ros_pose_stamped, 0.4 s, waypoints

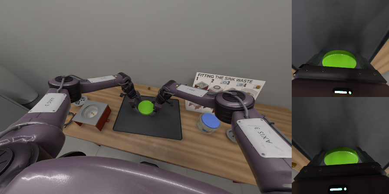R 561 58 21, 0 34 -94, -100 0 0, 104. L 562 172 21, 1 -34 -94, 100 0 1, 107. Base. Camera 133 19 682, 62 14 -77, 22 -97 0
right_pose: {position: {x: 0.5611, y: 0.0575, z: 0.0207}, orientation: {x: -0.696, y: 0.696, z: 0.122, w: 0.123}}
right_gripper: {position: 0.1040}
left_pose: {position: {x: 0.5620, y: 0.1716, z: 0.0206}, orientation: {x: 0.698, y: 0.695, z: -0.121, w: 0.126}}
left_gripper: {position: 0.1070}
base: {forward: 0.0000, left: 0.0000, turn_left: 0.000}

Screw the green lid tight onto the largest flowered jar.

right_pose: {position: {x: 0.5603, y: 0.0581, z: 0.0212}, orientation: {x: -0.696, y: 0.697, z: 0.121, w: 0.122}}
right_gripper: {position: 0.0980}
left_pose: {position: {x: 0.5621, y: 0.1722, z: 0.0204}, orientation: {x: 0.697, y: 0.695, z: -0.120, w: 0.125}}
left_gripper: {position: 0.1010}
base: {forward: -0.0001, left: 0.0006, turn_left: 0.000}
